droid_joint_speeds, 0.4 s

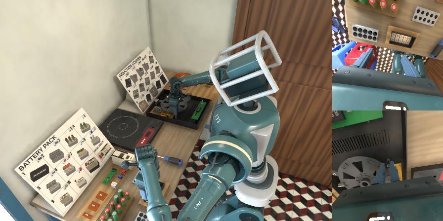R joints 62 57 -69 102 -105 91 -140, 450 -291 858, 0 0 -100, -5 100 0, 13. L joints 63 81 -54 134 -87 99 52, 312 312 970, 0 -1 -100, 1 -100 1, 80. Torso joints 374. Base. Camera -23 805 1856, 34 -69 -64, -91 -41 -4

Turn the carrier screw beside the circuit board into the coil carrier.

[0.04, 0.01, -0.06, -0.01, 0.02, -0.02, -1.08, 1.00, 0.00, 0.00, 0.00, 0.00, 0.00, 0.00, 0.00, 0.27, 0.000, 0.000, 0.000, 0.000]
